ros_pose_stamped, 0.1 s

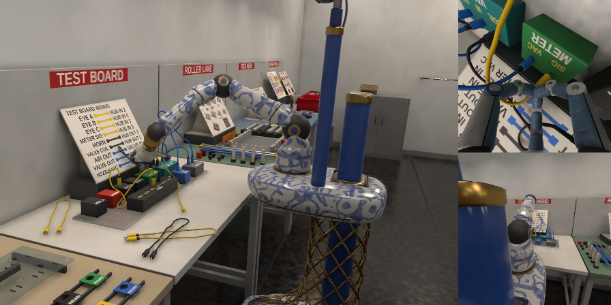R 703 104 97, 56 -44 -71, 26 90 -35, 1, tips 0 -8 133, 6 3 129, -5 8 134. Base. Camera -187 1570 597, 31 -92 -25, -94 -33 5
pose: {position: {x: 0.7030, y: 0.1037, z: 0.0967}, orientation: {x: 0.065, y: 0.921, z: -0.215, w: 0.318}}
gripper: {position: 0.0007}
thumb: {thumb_x: 0.0000, thumb_y: -0.0077, thumb_z: 0.1333}
index: {index_x: 0.0065, index_y: 0.0035, index_z: 0.1287}
middle: {middle_x: -0.0055, middle_y: 0.0083, middle_z: 0.1345}
base: {forward: 0.0000, left: 0.0000, turn_left: 0.000}

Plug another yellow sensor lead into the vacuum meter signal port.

pose: {position: {x: 0.7002, y: 0.1050, z: 0.0951}, orientation: {x: 0.065, y: 0.928, z: -0.205, w: 0.303}}
gripper: {position: 0.0000}
thumb: {thumb_x: 0.0000, thumb_y: 0.0032, thumb_z: 0.1250}
index: {index_x: -0.0005, index_y: -0.0005, index_z: 0.1245}
middle: {middle_x: 0.0076, middle_y: -0.0047, middle_z: 0.1212}
base: {forward: 0.0000, left: -0.0001, turn_left: 0.000}
